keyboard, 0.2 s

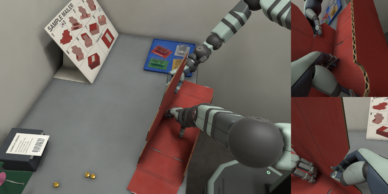R 126 675 661, -12 56 -82, -99 -2 13, 0, tips 13 33 104, 18 45 104, 4 44 105, -10 42 103. L 130 731 529, -15 99 -2, 26 2 -96, 81, tips 13 8 104, 18 -90 104, 2 -86 105, -10 -90 102. Base. Camera 1504, 1 73 68, 100 -2 0

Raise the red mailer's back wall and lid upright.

R> d1 q4 l2 L> w1 j1 x1 thumb -1 2 -1 middle 0 -2 1
